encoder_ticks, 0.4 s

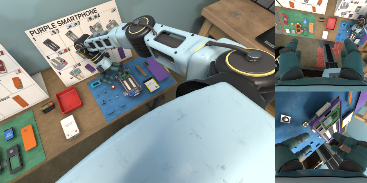R joints 72 12 -107 41 -77 103 -18, 440 -193 876, -63 -20 -75, -45 -69 56, 52, tips 19 -34 117, 19 34 117, -19 34 117, -19 -34 117. L joints 121 28 -88 67 -70 115 -47, 508 172 1317, 0 0 -100, 0 -100 0, 112, tips 19 66 131, 19 -66 131, -19 -66 131, -19 66 131. Torso joints 781. Base. Head -40 64. Camera 103 -43 1461, 33 -28 -90, -65 -76 0
2870,2180,828,2519,1169,3224,1838,52,19,-34,117,19,34,117,-19,34,117,-19,-34,117,3420,2372,1047,2810,1248,3358,1518,112,19,66,131,19,-66,131,-19,-66,131,-19,66,131,781,0,0,2048,1588,2775

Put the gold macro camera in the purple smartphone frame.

2858,2190,824,2525,1164,3210,1834,52,19,-35,118,19,34,117,-19,34,117,-19,-34,117,3420,2372,1047,2810,1248,3358,1518,112,19,66,131,19,-66,131,-19,-66,131,-19,66,131,781,0,0,2048,1589,2775
